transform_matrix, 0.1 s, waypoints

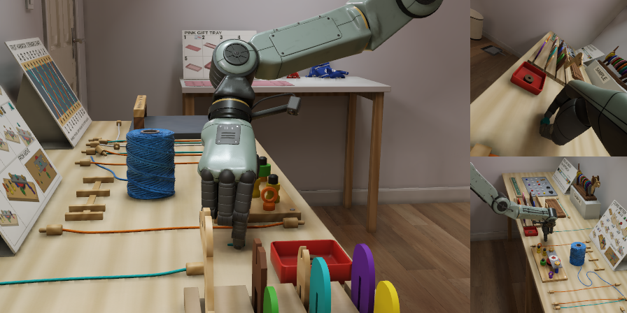R 574 372 19, 0 1 -100, 0 100 1, 4, tips 20 39 148, 21 72 150, 8 53 86, -13 49 76. Camera 514 1228 318, 7 -97 -21, -100 -8 1
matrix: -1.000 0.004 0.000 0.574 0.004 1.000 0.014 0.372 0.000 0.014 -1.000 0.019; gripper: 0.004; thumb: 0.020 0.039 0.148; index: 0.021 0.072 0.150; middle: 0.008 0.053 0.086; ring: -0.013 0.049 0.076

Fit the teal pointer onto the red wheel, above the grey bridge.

matrix: -1.000 0.004 -0.003 0.573 0.003 0.999 0.043 0.370 0.003 0.043 -0.999 0.018; gripper: 0.000; thumb: 0.020 0.043 0.148; index: 0.022 0.069 0.149; middle: 0.008 0.053 0.084; ring: -0.013 0.050 0.073
